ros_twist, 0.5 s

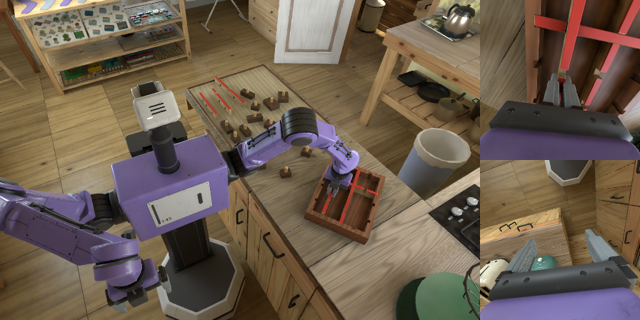R 392 -160 337, 0 0 -100, 0 100 0, 94. L 207 584 65, 0 0 -100, 81 59 0, 11. Base. Camera 686 -51 1067, -60 28 -75, 43 91 0

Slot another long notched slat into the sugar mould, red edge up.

right_twist: {linear: {x: 0.000, y: 0.000, z: 0.000}, angular: {x: 0.00, y: 0.00, z: 0.00}}
right_gripper: {position: 0.094}
left_twist: {linear: {x: -0.002, y: -0.001, z: -0.007}, angular: {x: 0.00, y: 0.00, z: 0.00}}
left_gripper: {position: 0.000}
cmd_vel: {linear: {x: 0.000, y: 0.000}, angular: {z: 0.000}}
